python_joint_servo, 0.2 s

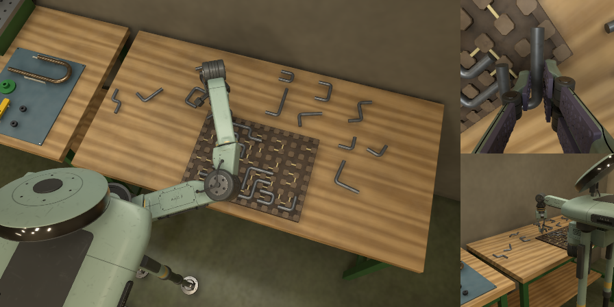R joints 70 107 -76 93 -72 102 -114, 703 -177 71, 0 0 -100, 62 78 0, 13. Torso joints 579. Base. Camera 46 -476 1332, 36 15 -92, 30 -95 -3
arm.servo_j([1.219, 1.861, -1.327, 1.631, -1.261, 1.781, -1.987])
arm.gripper.move(0.013)
torso.move(0.579)
base.move(0.000, 0.000, 0.000)

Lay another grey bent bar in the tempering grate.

arm.servo_j([1.235, 1.848, -1.303, 1.672, -1.258, 1.802, -2.122])
arm.gripper.move(0.000)
